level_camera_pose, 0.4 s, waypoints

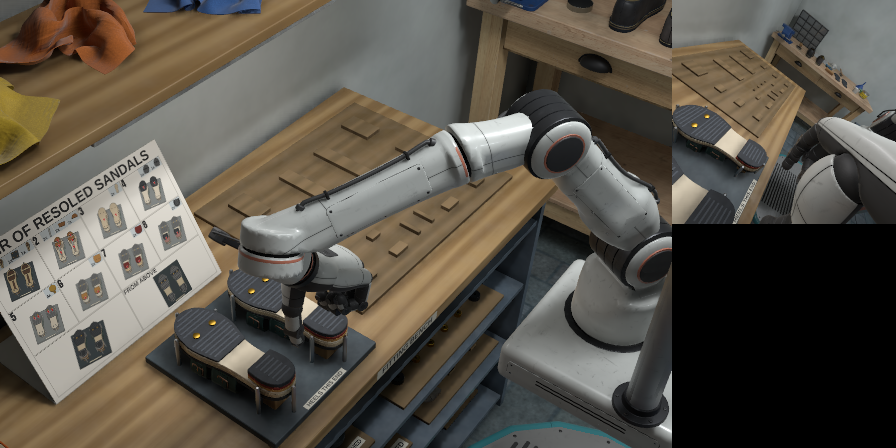R -12 1093 1028, -2 100 -1, 61 2 79, 49, tips 21 18 176, 21 114 178, 9 62 106, -14 57 94, -30 55 84. Base. Camera 2130, 1 66 76, 100 -2 0
R497773507498600499561502579049t500500500i500500500m500500500r500500500l500500500 B500500500

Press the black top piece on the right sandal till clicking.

R498773507499600499561501579049m499499499
